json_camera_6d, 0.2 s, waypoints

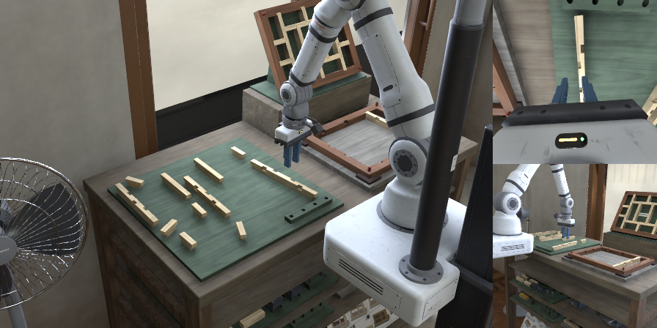R 133 -10 1685, -1 84 55, -69 39 -61, 26. Camera 996, 1 -84 -54
{"arm": {"position": [0.133, -0.010, 1.685], "rotation": [0.720, 0.388, -0.575, -0.694, 0.387, -0.607], "gripper": 0.026}}

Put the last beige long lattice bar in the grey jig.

{"arm": {"position": [0.119, 0.010, 1.687], "rotation": [0.720, 0.390, -0.574, -0.694, 0.383, -0.610], "gripper": 0.026}}
